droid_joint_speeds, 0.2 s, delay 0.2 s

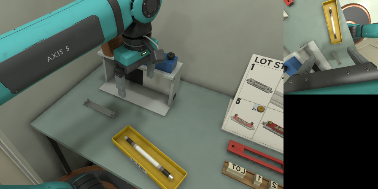R joints 27 -34 114 0 99 -94, 278 -110 270, 0 0 -100, -92 40 -1, 103. Camera -112 -262 627, 68 24 -69, 34 -94 2

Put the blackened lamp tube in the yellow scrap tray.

[-0.13, 0.08, -0.21, 0.02, 0.13, 0.14, 0.00]
